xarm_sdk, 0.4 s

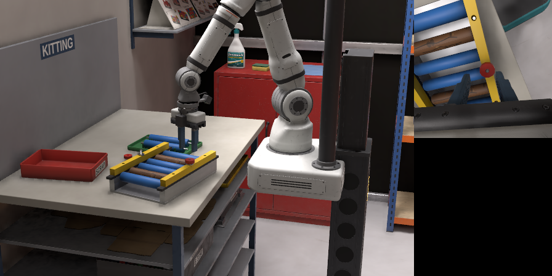R 368 177 140, 1 0 -100, -92 39 -1, 43. Base. Camera -233 2004 780, 27 -91 -30, -96 -28 0
arm.set_servo_cartesian([367.7, 176.8, 140.1, -179.4, 0.2, -113.1])
arm.set_gripper_position(329)
base.move(0.0, 0.0, 0.0)

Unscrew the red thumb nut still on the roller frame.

arm.set_servo_cartesian([360.8, 183.0, 140.2, -179.7, 0.3, -118.3])
base.move(0.1, 0.0, 0.0)
